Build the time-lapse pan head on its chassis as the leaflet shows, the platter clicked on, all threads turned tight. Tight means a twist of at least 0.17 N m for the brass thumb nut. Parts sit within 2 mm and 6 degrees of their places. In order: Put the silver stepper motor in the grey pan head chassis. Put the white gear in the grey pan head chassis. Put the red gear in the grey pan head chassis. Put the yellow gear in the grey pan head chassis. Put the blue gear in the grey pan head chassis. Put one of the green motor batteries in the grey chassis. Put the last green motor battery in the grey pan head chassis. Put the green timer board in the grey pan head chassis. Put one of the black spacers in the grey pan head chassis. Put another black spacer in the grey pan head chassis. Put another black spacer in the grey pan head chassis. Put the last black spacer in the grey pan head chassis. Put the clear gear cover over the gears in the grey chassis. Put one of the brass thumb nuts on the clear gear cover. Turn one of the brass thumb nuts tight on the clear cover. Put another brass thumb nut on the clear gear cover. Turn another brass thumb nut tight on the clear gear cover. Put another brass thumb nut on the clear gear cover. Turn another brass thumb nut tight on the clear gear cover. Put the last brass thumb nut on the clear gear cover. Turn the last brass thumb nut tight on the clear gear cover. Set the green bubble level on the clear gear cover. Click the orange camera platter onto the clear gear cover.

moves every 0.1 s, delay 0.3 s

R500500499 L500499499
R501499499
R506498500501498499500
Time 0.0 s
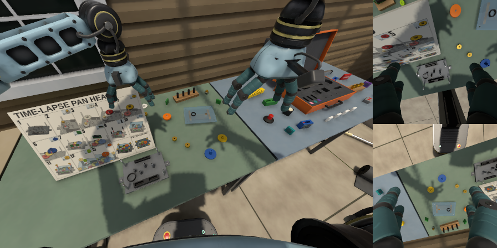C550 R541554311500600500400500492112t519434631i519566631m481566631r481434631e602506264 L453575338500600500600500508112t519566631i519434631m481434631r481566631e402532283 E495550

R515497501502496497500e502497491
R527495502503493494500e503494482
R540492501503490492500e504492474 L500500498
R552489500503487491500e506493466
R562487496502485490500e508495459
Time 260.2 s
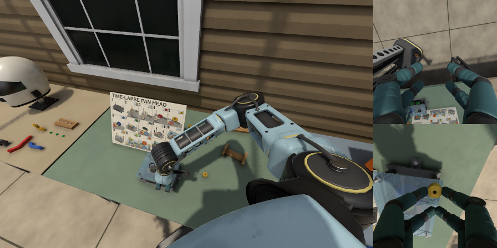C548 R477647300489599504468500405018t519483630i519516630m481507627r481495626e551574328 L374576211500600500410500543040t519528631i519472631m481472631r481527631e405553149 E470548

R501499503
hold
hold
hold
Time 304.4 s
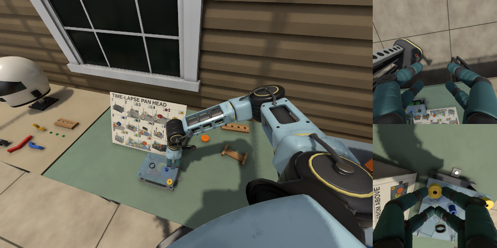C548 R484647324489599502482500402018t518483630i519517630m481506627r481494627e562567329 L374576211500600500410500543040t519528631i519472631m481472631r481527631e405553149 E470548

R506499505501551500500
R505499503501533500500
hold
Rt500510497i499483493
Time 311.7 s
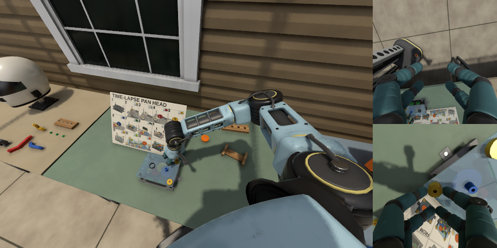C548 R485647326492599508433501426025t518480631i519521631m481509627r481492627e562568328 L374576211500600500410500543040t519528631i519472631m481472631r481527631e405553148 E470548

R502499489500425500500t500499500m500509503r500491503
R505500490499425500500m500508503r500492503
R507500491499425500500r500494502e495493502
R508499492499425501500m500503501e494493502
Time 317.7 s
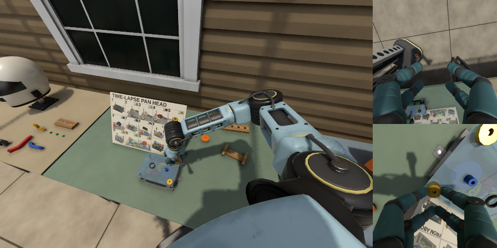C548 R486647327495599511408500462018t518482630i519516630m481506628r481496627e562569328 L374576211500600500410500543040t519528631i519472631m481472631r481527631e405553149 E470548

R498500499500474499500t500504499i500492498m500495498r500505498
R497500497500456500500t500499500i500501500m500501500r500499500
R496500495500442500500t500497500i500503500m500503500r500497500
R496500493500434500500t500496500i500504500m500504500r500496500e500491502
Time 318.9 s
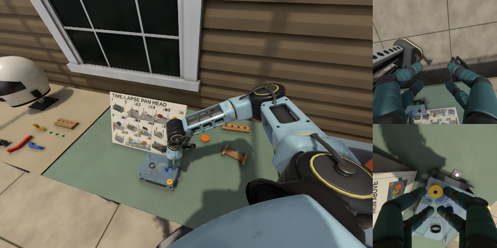C548 R484647322489599496535500406026t518479630i519521631m481514629r481488629e561564329 L374576211500600500410500543040t519528631i519472631m481472631r481527631e405553149 E470548

R500499501500510500500t500505498i500491498m500494498r500506498
R498500504500538500500t500511495i500479493m500483493r500516493
R498500506500556500500t500517492i500470487m500475487r500525487
R498499508501566501500t500517492i500471486m500478487r500522488
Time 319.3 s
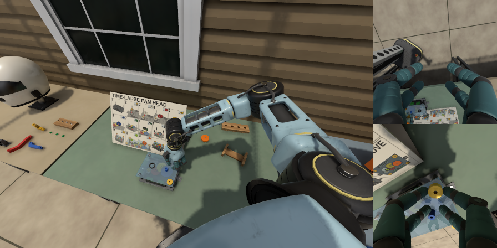C548 R485647320492599492572500430022t518483631i519521631m481514631r481485631e560563330 L374576211500600500410500543040t519528631i519472631m481472631r481527631e406553148 E470548

R499499509501569501500t501518492i500471486m500482489e503506498
R501499510501571500500t501517493m500483491r500517491e502505499
R503499510500571500500i500472487e500505499
R507500509500572500500t502516493i500473487m500484491r500516491e500508498
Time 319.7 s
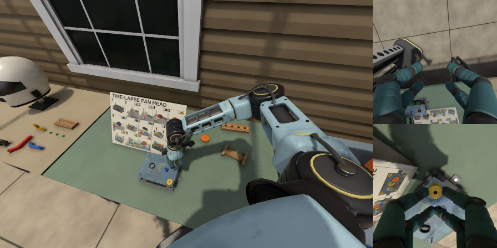C548 R484647323488599499508500400018t517484630i519518631m481505628r481494627e562566329 L374576211500600500410500543040t519528631i519472631m481472631r481527631e405553149 E470548

R511500507501570500500t502515494i500476489m500485492r500515492e500508498
R512500503501561500500t502513495i499479491m500487493r500513494e499506499
R512499500500549500500t501511496i499484493m500490495r500510495e499505499
R509499498500531499500t501509497i499485494m500492496r500508496e499505499
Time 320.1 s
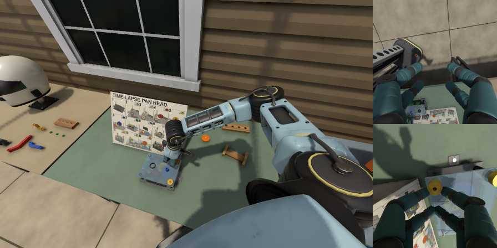C548 R484647326490599507441500419013t517485630i519515630m481505628r481495628e563568328 L374576211500600500410500543040t519528631i519472631m481472631r481527631e407553148 E470548

R506500497499516499500t501508497i499486495m500494497r500506497e499504499
Rt502507498i499488496m500495498r500505498e499501500
Rt502506498i499489496m500497499r500503499
Rt502505498i499491497m500498499r500502499
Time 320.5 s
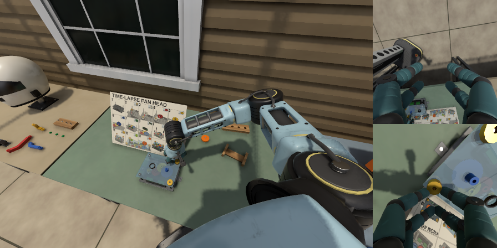C548 R486647328495599512408500460015t517485631i519516631m481506628r481494628e562569327 L374576211500600500410500543040t519528631i519472631m481472631r481527631e406553148 E470548

Rt502504498i498492497m500499499r500501499
Rt501502499i499496498
Rt500501500i500499500m500499500r500501500
Rt500498500i500502500m500502500r500498500
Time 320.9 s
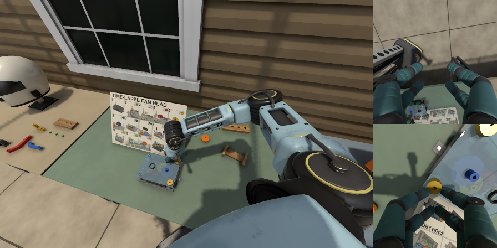C549 R486647328495599512407500463016t517485631i519516631m481507629r481493628e562569327 L374576210500600500410500543040t519528631i519472631m481472631r481527631e406553147 E470548

R503500496500500500500t500497500i500503500m500504500r500496500
Rt500494500i500506500m500511501r500489501
Rt501493500i500506500m500512502r500488502
Rt501497500i500502500m500511502r500490502
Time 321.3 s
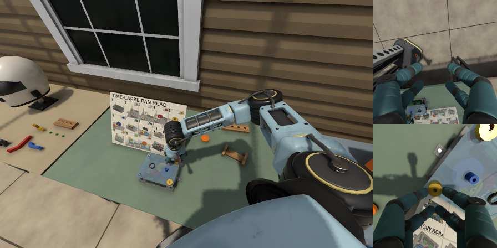C548 R486647327495599511407500463022t517481631i519519631m481508629r481492628e561569328 L374576211500600500410500543040t519528631i519472631m481472631r481527631e406553148 E470548

Rt501500500r500493502
Rm500504501r500496501
hold
hold
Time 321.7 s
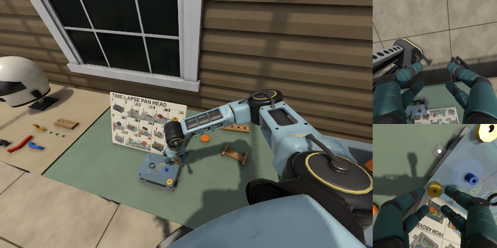C548 R486647327496599512407500463031t518476631i519524631m481520631r481480630e561569328 L374576211500600500410500543040t519528631i519472631m481472631r481527631e405553148 E470548

Rm500501500
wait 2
R501493499
R501484499
R501467500
R501451500
R501435500
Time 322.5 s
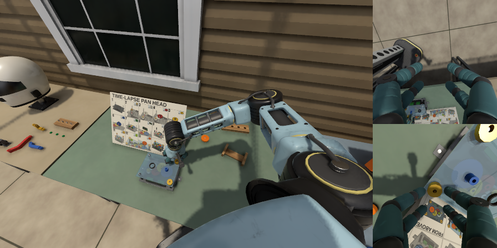C548 R486646327495599512407500463030t518477631i519523631m481522631r481478631e562568328 L374576211500600500410500543040t519528631i519472631m481472631r481527631e405553148 E470548

R501425499
R501419499e504466503
R500417499 Le499500500
R501420499
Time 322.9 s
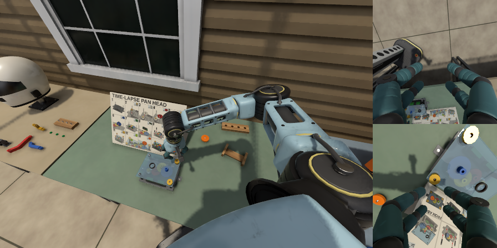C548 R486629327495599512407500463029t518477631i519523631m481522631r481478631e565561329 L374576211500600500410500543040t519528631i519472631m481472631r481527631e405553148 E470548

R501427499
R501443499
R501459500
R501476500
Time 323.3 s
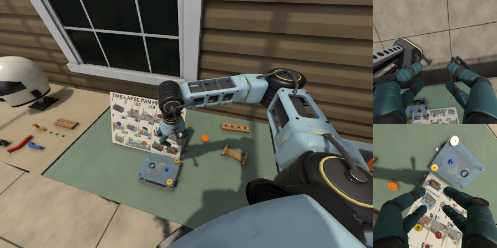C548 R486602327495599512407500463029t518477631i519523631m481522631r481478631e565550329 L374576211500600500410500543040t519528631i519472631m481472631r481527631e405553149 E470548

hold
hold
hold
hold
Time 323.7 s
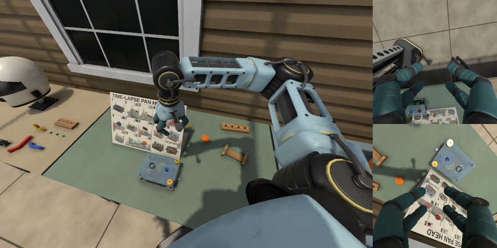C548 R486589327495599512407500463029t518477631i519523631m481522631r481478631e564546329 L374576211500600500410500543040t519528631i519472631m481472631r481527631e405553149 E470548

hold
B504503500
B512509500
B520516500
B527522500
